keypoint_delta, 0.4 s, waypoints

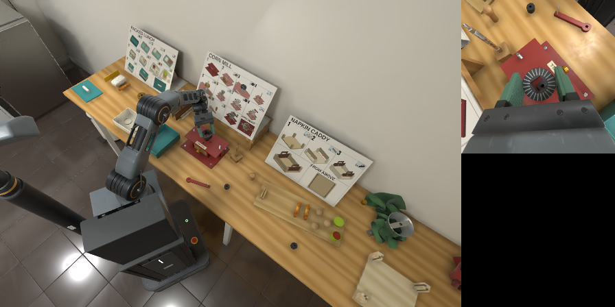R -70 988 733, 27 68 -68, -92 -1 -38, 55. Base. Camera 1121, 5 85 53, 100 -5 0

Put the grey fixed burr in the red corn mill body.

R493514505493499498511500504 B500500500
